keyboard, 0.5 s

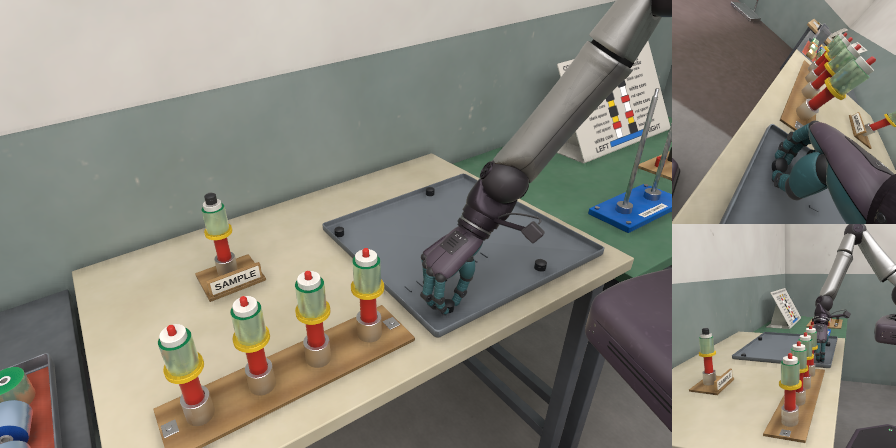R 159 607 673, 0 100 0, -90 0 -44, 15, tips 15 31 124, 24 61 125, 6 61 125, -10 40 65, -21 39 58. Base. Camera 628, -4 53 84, 100 7 0

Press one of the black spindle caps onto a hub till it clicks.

> a3 r55 s2 e1 x15 thumb 0 2 -1 middle 0 -1 1 ring 0 0 -5 little 1 1 -2
